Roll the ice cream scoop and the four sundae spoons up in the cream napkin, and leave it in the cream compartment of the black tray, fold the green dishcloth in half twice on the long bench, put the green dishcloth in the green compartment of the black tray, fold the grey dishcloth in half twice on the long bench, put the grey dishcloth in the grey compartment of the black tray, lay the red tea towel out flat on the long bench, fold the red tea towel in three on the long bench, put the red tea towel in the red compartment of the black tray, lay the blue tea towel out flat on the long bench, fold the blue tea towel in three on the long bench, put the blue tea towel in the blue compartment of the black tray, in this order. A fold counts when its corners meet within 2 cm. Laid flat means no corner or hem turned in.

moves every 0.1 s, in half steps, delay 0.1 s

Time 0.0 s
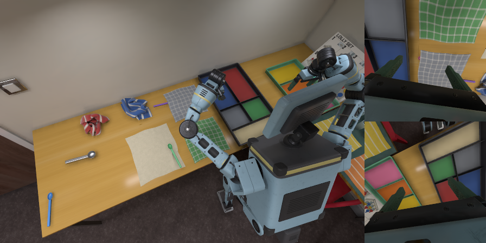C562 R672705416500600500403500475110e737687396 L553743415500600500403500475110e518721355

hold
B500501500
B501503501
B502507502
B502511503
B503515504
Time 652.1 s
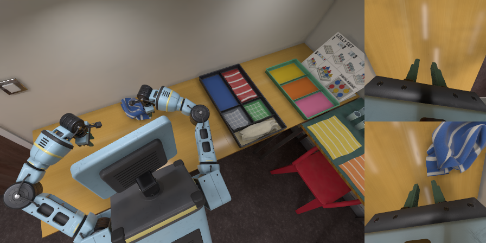C562 R458760400499600502459498591031e531710370 L390738342500600500516500401030e358695273

R494510510498500499500
hold
hold
hold
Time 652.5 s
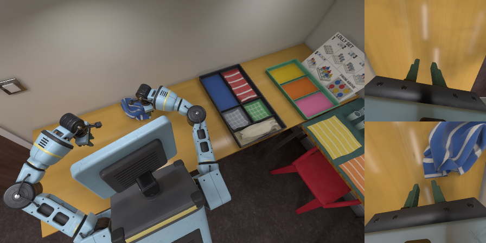C562 R457762402500600500459500591031e527712370 L390738342500600500516500401030e358695273

hold
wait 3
R499506502500502500504
R499516502
R497530501500504500500
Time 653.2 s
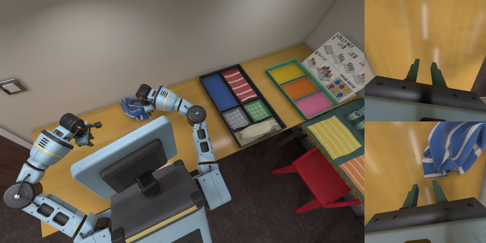C562 R457762402500600501460499592035e527712370 L390738342500600500516500401030e358695273

R499538502500508500500
R499542502498508499500
R499538502500508500500
R499538502500508500500e502512501
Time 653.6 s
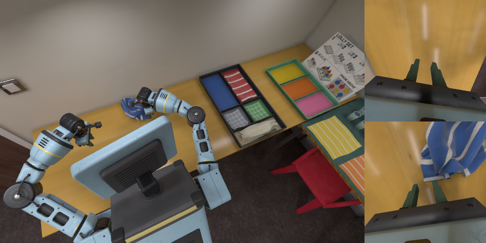C562 R457771403500600500464500593035e527716371 L390738342500600500516500401030e358695273

R501536503500506500500
R495528513500504500500
R487520523500504500500
R486514520
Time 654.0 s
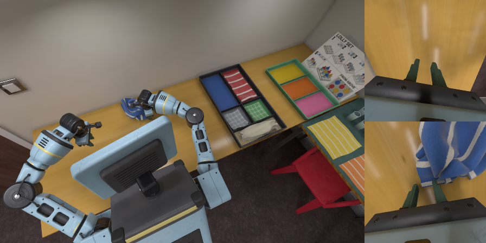C562 R456777405500600500469500595035e526719371 L390738342500600500516500401030e358695273

R490510513
R495506507
hold
hold
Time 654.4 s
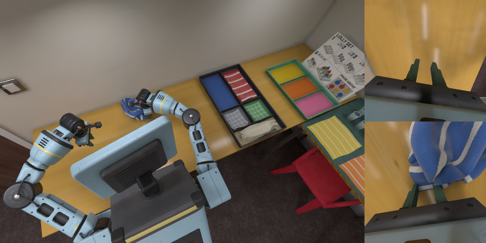C562 R454779407500600500469500595035e521721370 L390738342500600500516500401030e358695273

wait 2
R502504501
R500506500
R500508500
R500510500500500500494
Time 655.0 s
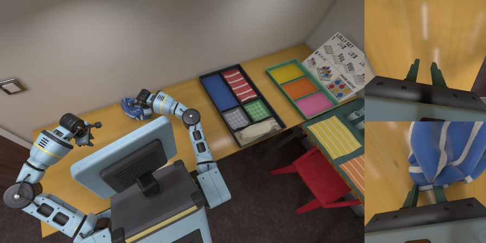C562 R454780407500600500469500595035e521721370 L390738342500600500516500401030e358695273

hold
R500508500
hold
R500508500500500500494
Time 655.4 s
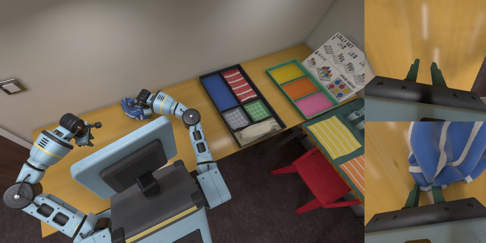C562 R454780407500600500469500595029e521721370 L390738342500600500516500401030e358695273

hold
hold
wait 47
R502508501498500499494
hold
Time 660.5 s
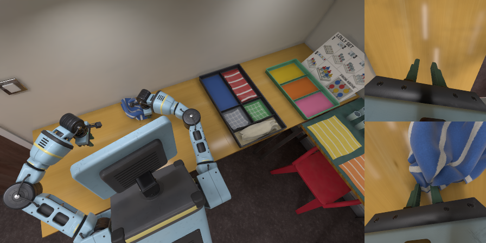C562 R454780407500600500469499595024e522721370 L390738342500600500516500401030e358695273

hold
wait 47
R500508500500500500494
hold
hold
